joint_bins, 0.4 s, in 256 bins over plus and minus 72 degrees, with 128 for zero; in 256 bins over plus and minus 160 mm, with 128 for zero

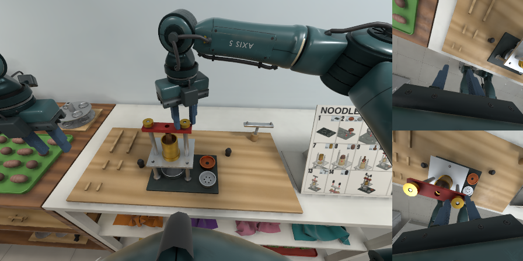R joints 102 15 -88 89 -79 95 -128, 445 -7 263, 0 0 -100, 39 -92 0, 34. L joints 114 68 -105 114 101 -93 47, 401 311 243, 1 0 -100, 3 -100 0, 42. Torso joints 405. Base. Camera 112 -7 539, 73 -7 -68, -9 -100 0

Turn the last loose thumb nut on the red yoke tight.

133 128 122 128 133 124 211 46 128 128 128 128 128 128 128 97 127 128 128 128
